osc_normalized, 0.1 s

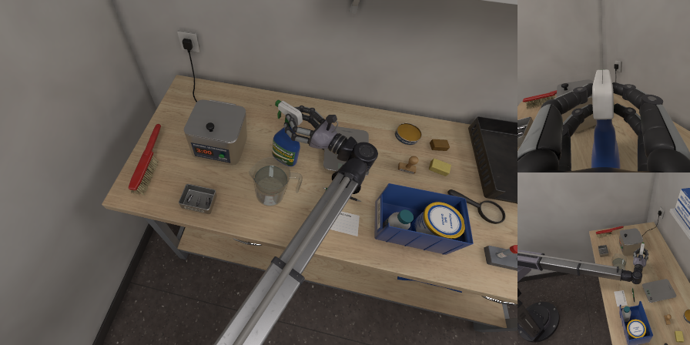R 658 -863 233, 94 33 0, 33 -94 0, 18, tips 18 -18 146, 18 17 147, -18 21 147, -18 -22 147. Camera 200 -444 897, 44 -28 -85, -53 -85 1

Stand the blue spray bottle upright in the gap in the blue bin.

[0.001, -0.001, 0.018, 0.000, 0.000, 0.000, 0.96, 0.000, 0.007, -0.005, 0.000, 0.000, 0.000, 0.000, -0.008, -0.002, 0.000, 0.011, -0.013]
